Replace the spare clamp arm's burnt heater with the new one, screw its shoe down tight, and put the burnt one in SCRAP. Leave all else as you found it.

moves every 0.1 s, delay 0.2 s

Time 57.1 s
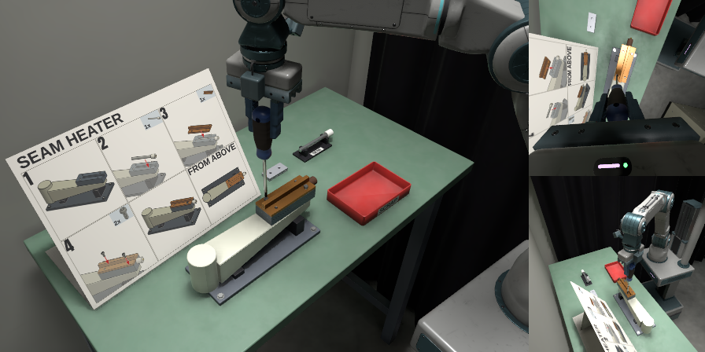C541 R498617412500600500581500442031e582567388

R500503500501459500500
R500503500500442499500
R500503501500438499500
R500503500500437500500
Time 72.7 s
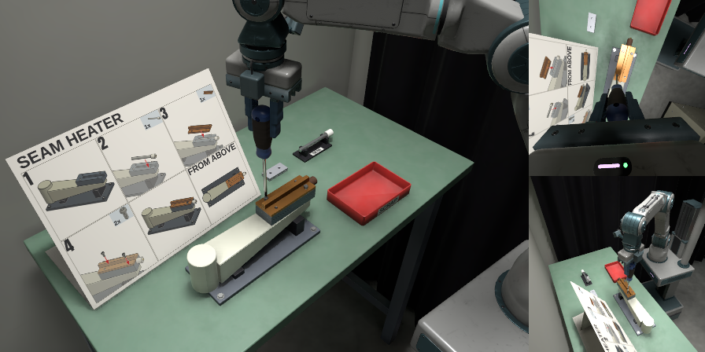C541 R498616412500600500581500442031e582567388

R500504500501460500500
R500504500500442500500
R500504501500438500500
R500504500500438500500
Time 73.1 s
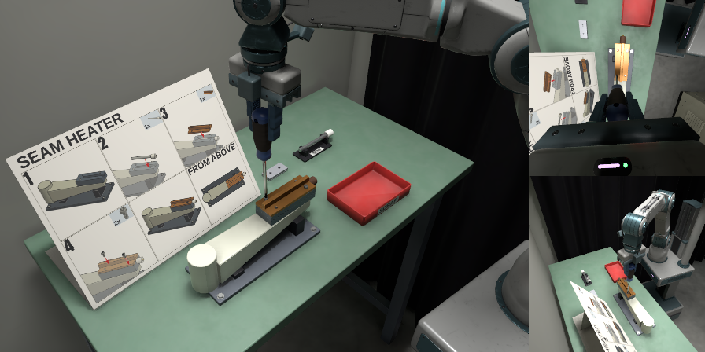C541 R498617411500600501581501442031e582567388

R499504501500438500500
R500503501500437500500
R500503501500437500500
R500503501500438500500
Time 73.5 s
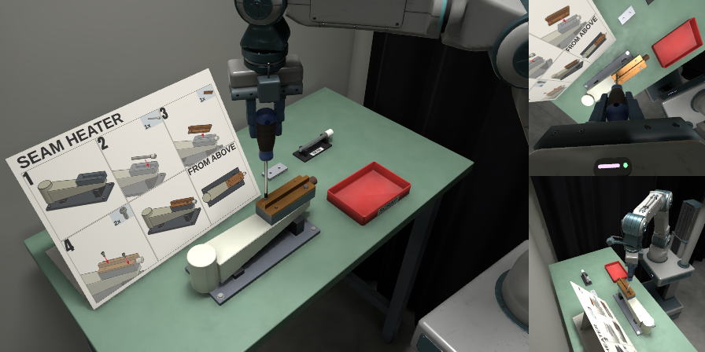C541 R499617412500600500596500526031e583567391

R500503501500438500500
R500503500500438500500
R500503500500437500500
R500503501500437500500
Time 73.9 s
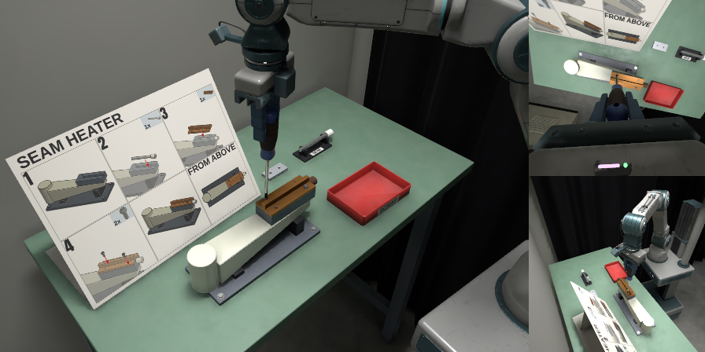C541 R499617412500600500540500592031e584567394

R500503501500438500500
R499503501500438500500e501503513
R499503501500437500500
R499503502499437500500
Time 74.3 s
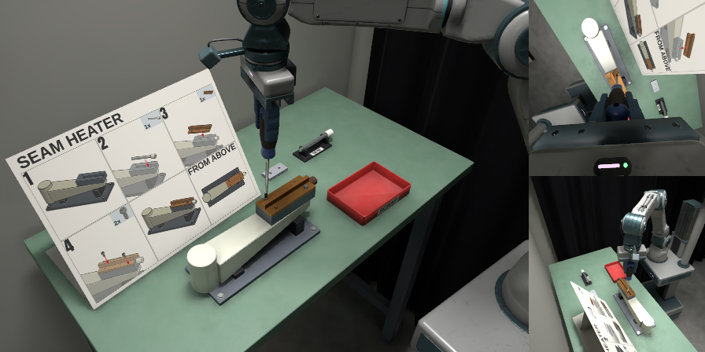C541 R499617412500600500453500588031e585567397

R500503501499438500500
R499503501500438500500
R499503501500437500500
R499503501500437500500
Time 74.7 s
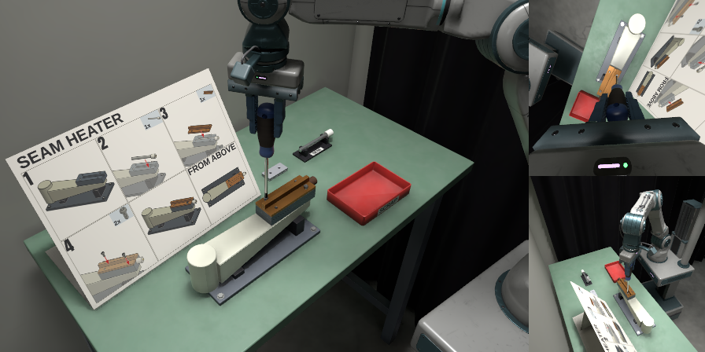C541 R498617412500600500402500519031e586568402

R499503501500442500500
R499503500500463500500
R500503500500485500500
hold
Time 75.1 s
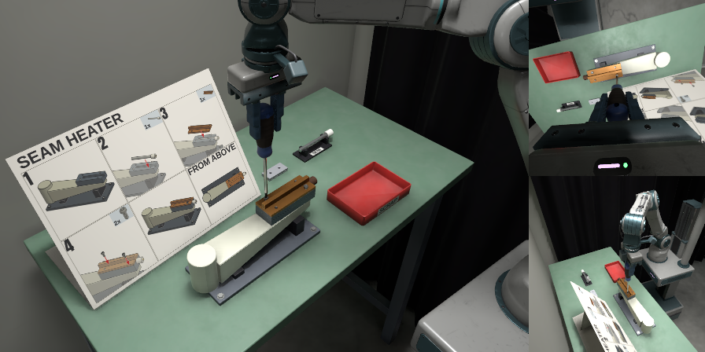C541 R498617412500600500423500437031e586570406

hold
R500499500500501499504
R500495500500505500500
R503489504501513501500
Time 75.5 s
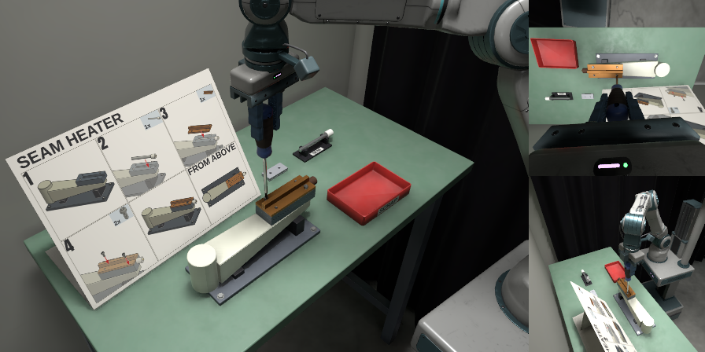C541 R498617412500600501431500427031e586570407

R507485509501523502500
R512488519502535503500
R517493529502545504500
R520496536502550505500
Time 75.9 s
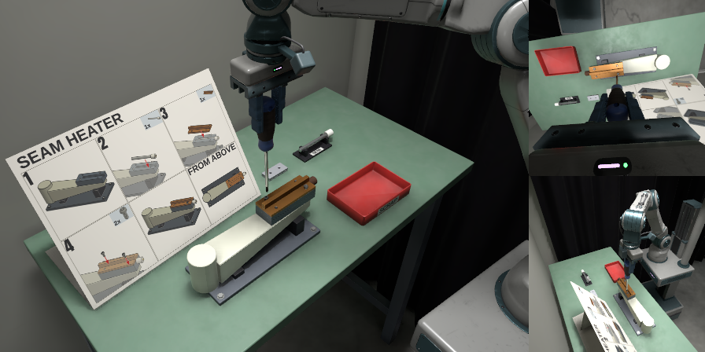C541 R499613414499600502418500442031e587569406

R521497540501552506500
R521498540501553507500
R521499538500554507500
R520499537500553508500
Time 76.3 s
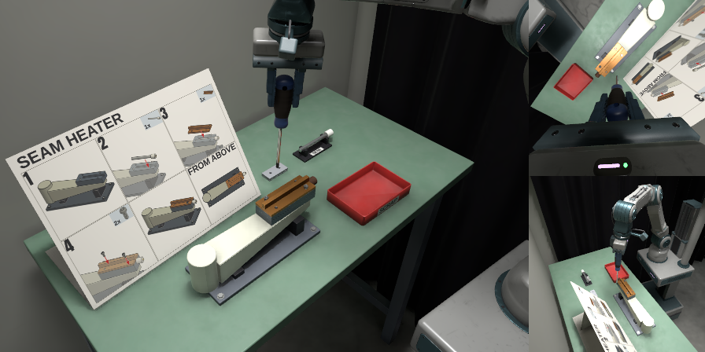C541 R507611428494600506401494509031e595564403

R520500539499551509500
R521502541499546509500
R521505543498541508500
R520509545498534507500
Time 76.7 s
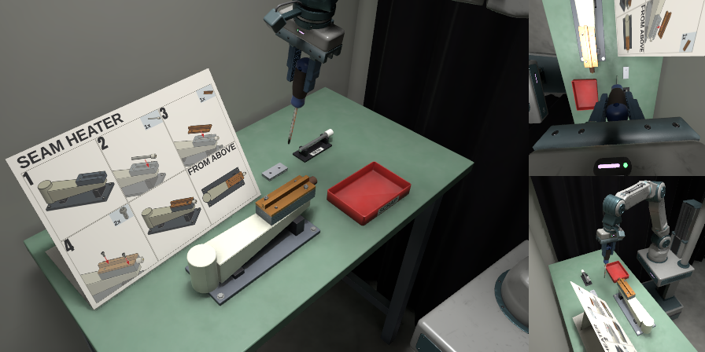C541 R516611445489599512437484576031e602562400

R520513547499528505500
R521516547499524505500
R522516547499523505500
R522516547498523506500
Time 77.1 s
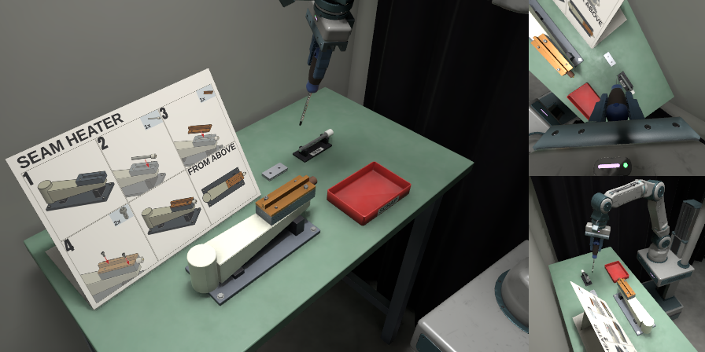C541 R525615464486598516485482597031e604562403

R521516548498523506500
R521517548498524506500
R521518548499524506500
R520517548499523507500
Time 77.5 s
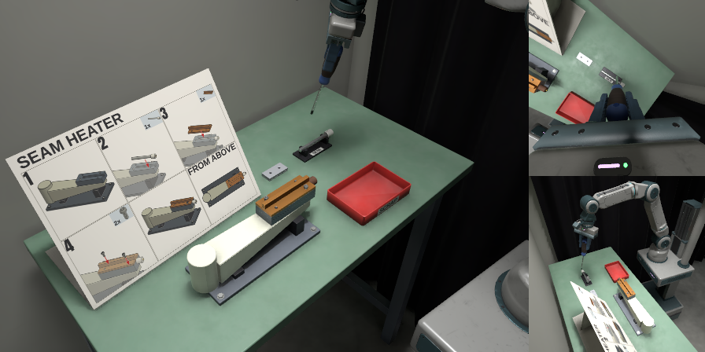C541 R534622484484597518520485597031e605564410

R520516548498523507500
R519517547498523507500
R518520543498521506500
R514525533498517505500
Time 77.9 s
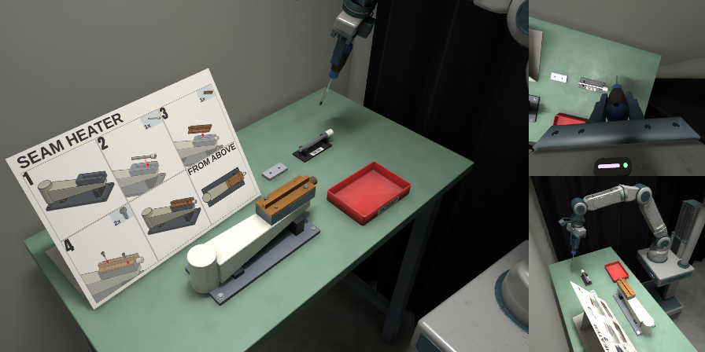C541 R543629504482596521553492584031e604569420

R510530523499514504500
R508529510499509503500
R509526499499504501500
R514522488499502499500
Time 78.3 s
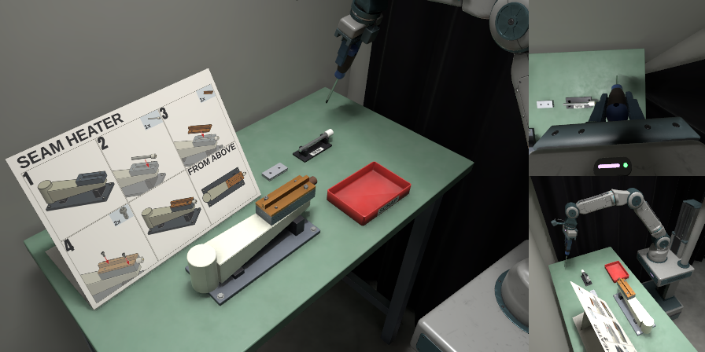C541 R549640519480595523574499568031e603575429

R518522478498501498500
R523530471495500496500
R525537470494500496500
R524541473495499496500
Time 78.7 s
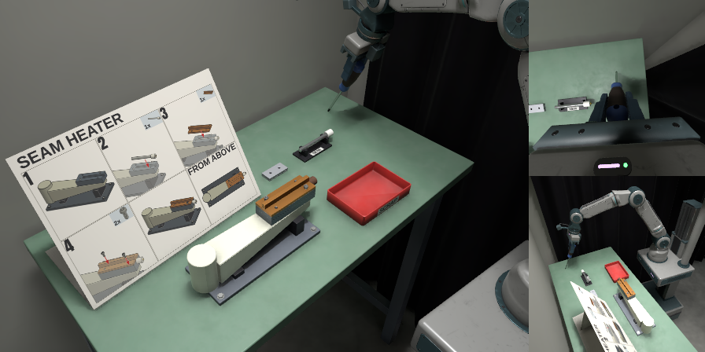C541 R554649515480595524577500564032e606572426

R521542476495499495500
R517543480494500495500
R513541484494500496500
R509534489495500496500
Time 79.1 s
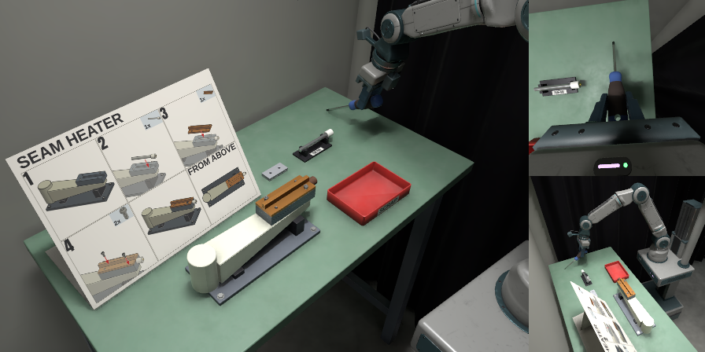C541 R564664504484597520576500565031e609569422

R506525494
R503516496
R502509499
R501505499498500499500
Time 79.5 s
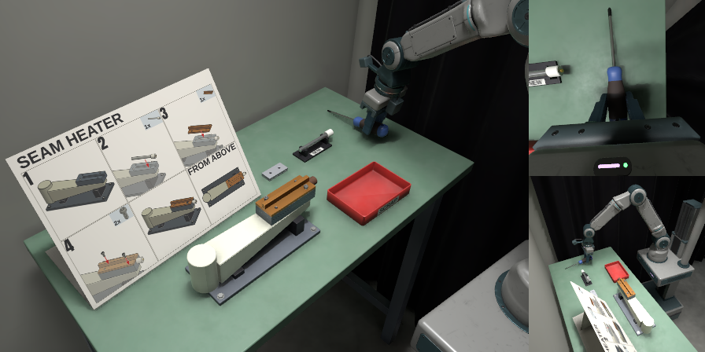C541 R568679499487598515577500564032e608571426

R500503499498500499516
hold
R500501500
hold
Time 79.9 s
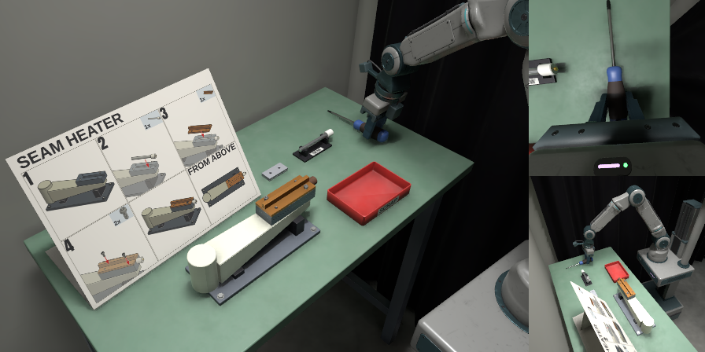C541 R568681499487598514577500564037e608572427

hold
hold
R500496500
R500491500
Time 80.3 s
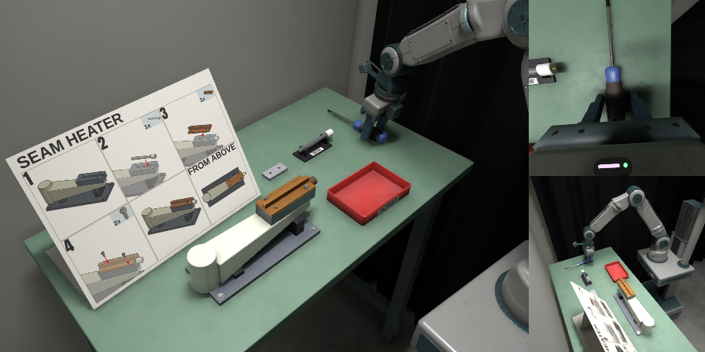C541 R568681499488598513577500564047e607572427

R499482500
R498475499500501500486
R495471495499504500500
R490471488498507500500
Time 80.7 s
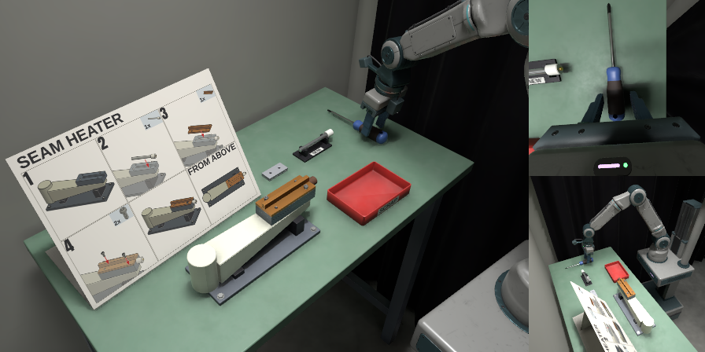C541 R568676499488598513577500564047e608571425

R482474477498513500500
R476479468497518501500
R473482463496521501500
R473484462496522501500
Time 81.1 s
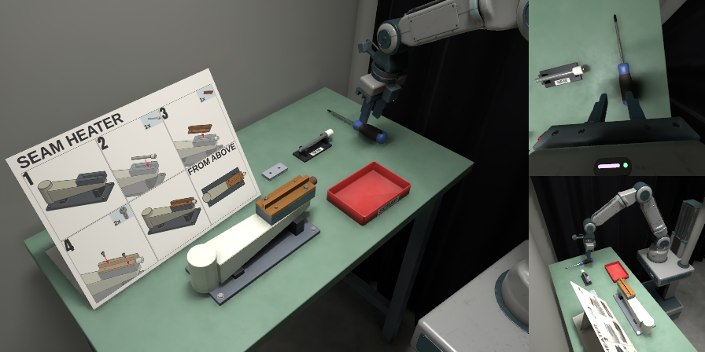C541 R562664492490599513585502552033e607567418

R471483460496522501500
R469481459496522500500
R470481459496522500500
R471481459496523500500
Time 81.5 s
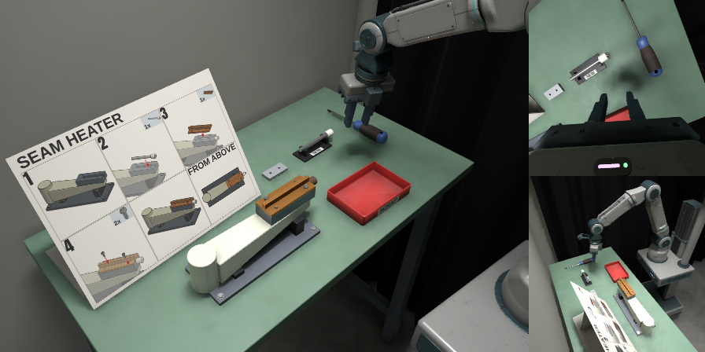C541 R550657475492599510597506523033e604563407

R471484459496523500500
R470487458496523500500
R470491457497523500500
R470492457497522500500
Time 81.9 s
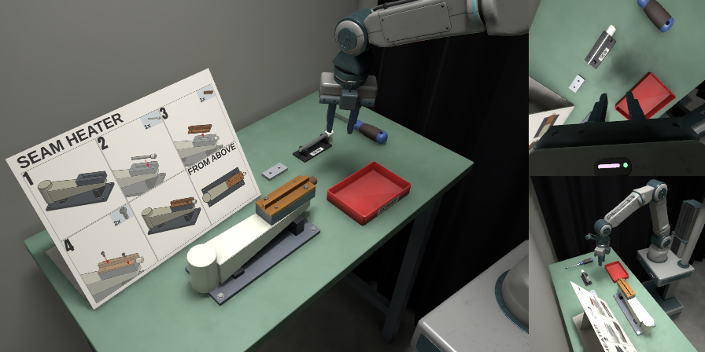C541 R538650458495600507599506489033e602561399

R470493457497522500500
R470493458497523500500
R469494457497523499500
R468495457497523499500
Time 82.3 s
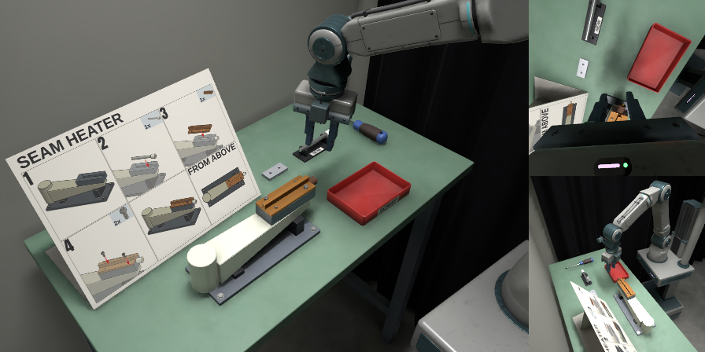C541 R525646439497600504590504457033e599561394

R471498460498520499500
R476500466498517499500
R483502477499512499500e489504500
R489504487499507500500e493503502
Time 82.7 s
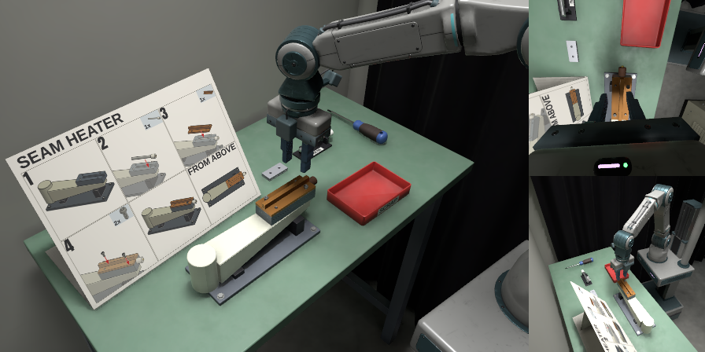C541 R512645422500600501573501431033e592563391

hold
hold
R500499500
hold
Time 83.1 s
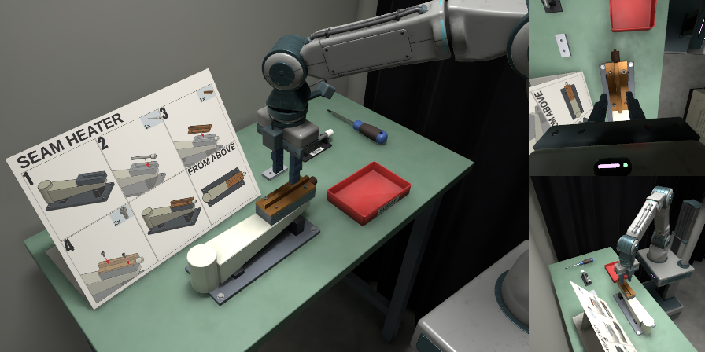C541 R508646417500600500566500425033e589564391

R500500500
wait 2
R500505499
R500512498500500500488
R500518497
R501521497
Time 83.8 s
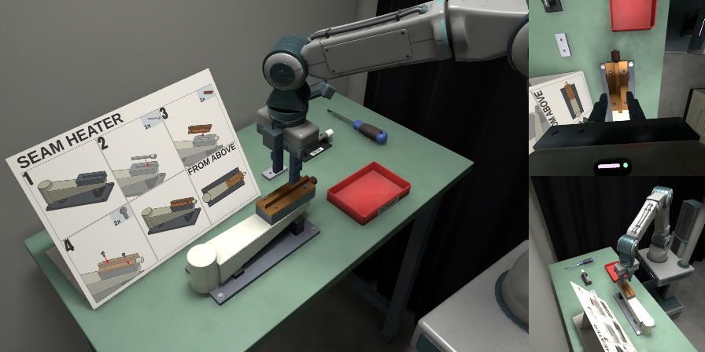C541 R508646417500600500566500425033e589564391

R501517498
R501511499
R500505500
hold
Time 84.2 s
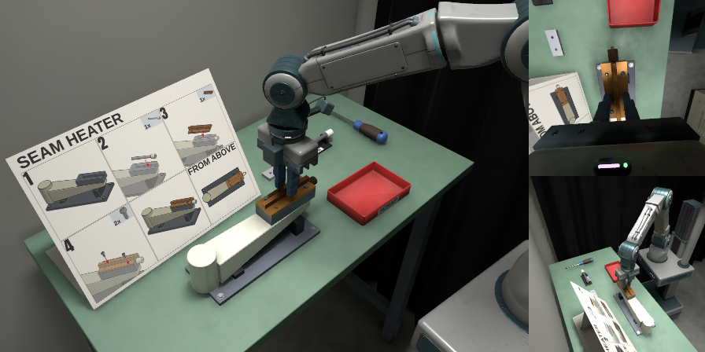C541 R508654415500600500566500425021e587565391

hold
R500500500500500500478
hold
hold
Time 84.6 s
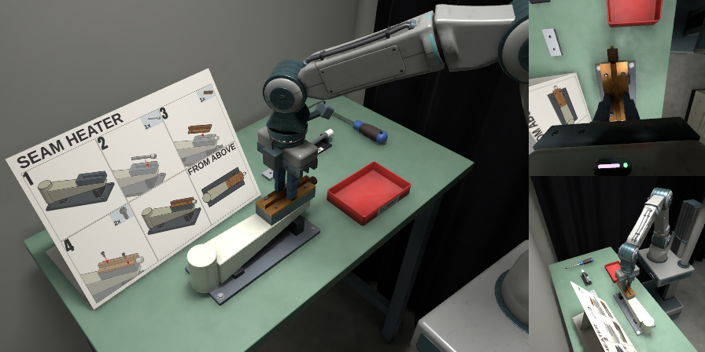C541 R508656415500600500566500425021e586565391

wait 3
R500499500
R500498500
R500496500
R500495500
R500495500
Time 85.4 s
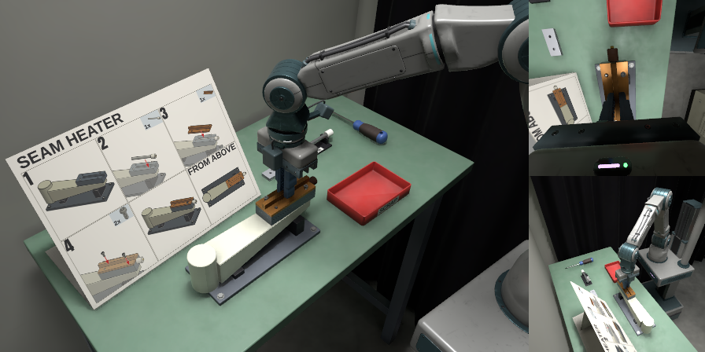C541 R508655415500600500566500425008e586565391

R500495500
R501493500500499500500
R500491500500497500500
R498487498500489500500
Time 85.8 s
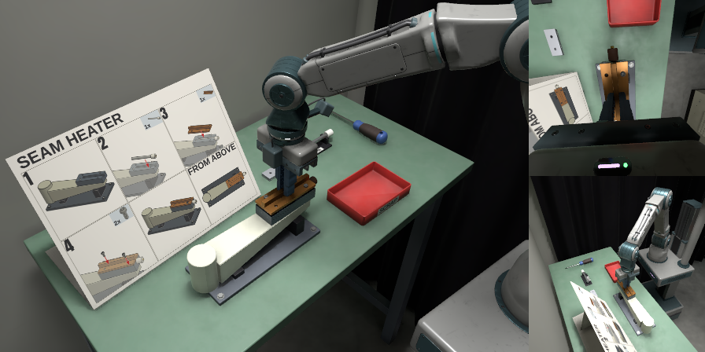C541 R508654415500600500566500425008e587565391

R494486495500480500500
R487489489500466500500
R481494484500454500500
R478497481500448500500
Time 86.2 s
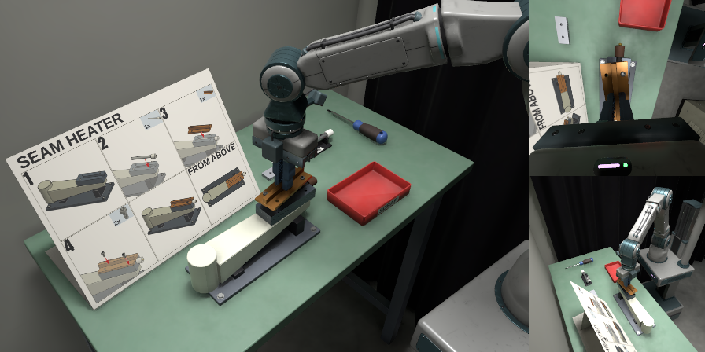C541 R506649414500600500581500441008e587565391

R477499480500447500500
R475503478500447501500
R473509476499449500500
R477515479499457500500
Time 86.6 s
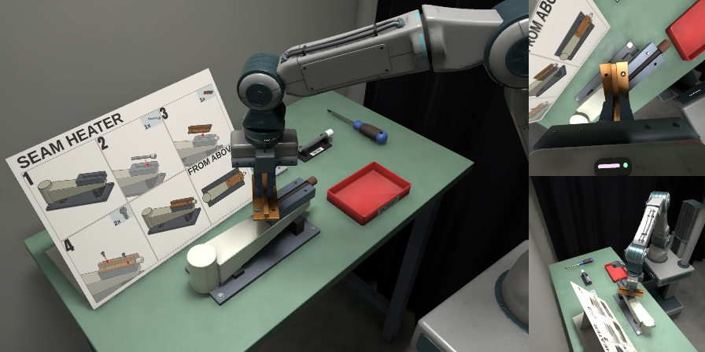C541 R497649406500600501599500513008e582568393

R483520484500468500500
R492521491500483501500
R497520496500494500500
R500514500500499500500
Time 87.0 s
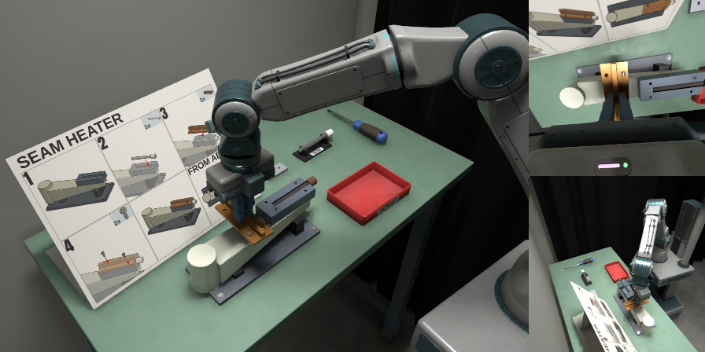C541 R488656398500600500576500565008e573574395

R500507501
hold
R501500500500500500521
hold
